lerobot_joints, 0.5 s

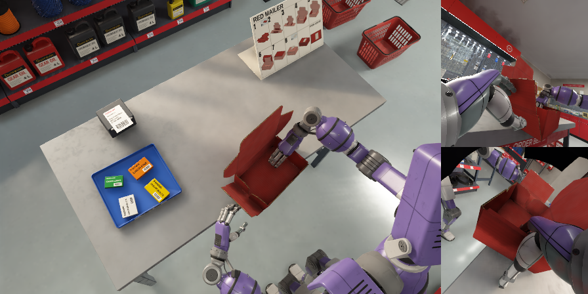R joints 63 21 -29 69 74 -93 -76, 516 -113 15, 0 4 -100, -15 99 4, 96, tips 15 -12 123, 21 104 125, 4 106 125, -12 107 122. L joints 16 13 25 89 117 -79 -46, 408 210 79, 16 -96 -23, -73 4 -68, 65, tips 15 -7 125, 21 -87 126, 4 -87 125, -12 -87 122. Torso joints 481. Base. Camera 266 486 1235, 32 -29 -90, -58 -81 6
{"right_j1.pos": 62.9, "right_j2.pos": 21.2, "right_j3.pos": -29.4, "right_j4.pos": 69.0, "right_j5.pos": 73.9, "right_j6.pos": -92.7, "right_j7.pos": -76.4, "right_grip.pos": 100, "right_thumb_x.pos": 15.0, "right_thumb_y.pos": -12.4, "right_thumb_z.pos": 122.9, "right_index_x.pos": 21.1, "right_index_y.pos": 104.3, "right_index_z.pos": 124.7, "right_middle_x.pos": 4.0, "right_middle_y.pos": 106.4, "right_middle_z.pos": 125.3, "right_ring_x.pos": -12.4, "right_ring_y.pos": 107.1, "right_ring_z.pos": 121.9, "left_j1.pos": 15.5, "left_j2.pos": 13.3, "left_j3.pos": 25.5, "left_j4.pos": 88.6, "left_j5.pos": 116.5, "left_j6.pos": -79.2, "left_j7.pos": -46.0, "left_grip.pos": 67, "left_thumb_x.pos": 14.9, "left_thumb_y.pos": -7.1, "left_thumb_z.pos": 124.5, "left_index_x.pos": 20.7, "left_index_y.pos": -86.8, "left_index_z.pos": 125.8, "left_middle_x.pos": 3.8, "left_middle_y.pos": -86.5, "left_middle_z.pos": 125.2, "left_ring_x.pos": -12.4, "left_ring_y.pos": -86.6, "left_ring_z.pos": 121.9, "t1.pos": 480.6, "forward.pos": 0.0, "left.pos": 0.0, "turn_left.pos": 0.0}

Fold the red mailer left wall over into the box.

{"right_j1.pos": 63.1, "right_j2.pos": 20.8, "right_j3.pos": -30.8, "right_j4.pos": 68.4, "right_j5.pos": 72.1, "right_j6.pos": -92.4, "right_j7.pos": -75.7, "right_grip.pos": 100, "right_thumb_x.pos": 15.0, "right_thumb_y.pos": -12.7, "right_thumb_z.pos": 122.6, "right_index_x.pos": 21.1, "right_index_y.pos": 106.0, "right_index_z.pos": 124.8, "right_middle_x.pos": 2.0, "right_middle_y.pos": 107.5, "right_middle_z.pos": 126.5, "right_ring_x.pos": -12.4, "right_ring_y.pos": 106.5, "right_ring_z.pos": 121.9, "left_j1.pos": 18.3, "left_j2.pos": 13.4, "left_j3.pos": 24.3, "left_j4.pos": 88.1, "left_j5.pos": 116.0, "left_j6.pos": -81.2, "left_j7.pos": -50.6, "left_grip.pos": 68, "left_thumb_x.pos": 14.9, "left_thumb_y.pos": -7.2, "left_thumb_z.pos": 124.5, "left_index_x.pos": 21.7, "left_index_y.pos": -87.7, "left_index_z.pos": 124.8, "left_middle_x.pos": 3.9, "left_middle_y.pos": -86.7, "left_middle_z.pos": 125.2, "left_ring_x.pos": -12.4, "left_ring_y.pos": -86.8, "left_ring_z.pos": 121.9, "t1.pos": 480.0, "forward.pos": -0.2, "left.pos": -0.1, "turn_left.pos": 0.0}
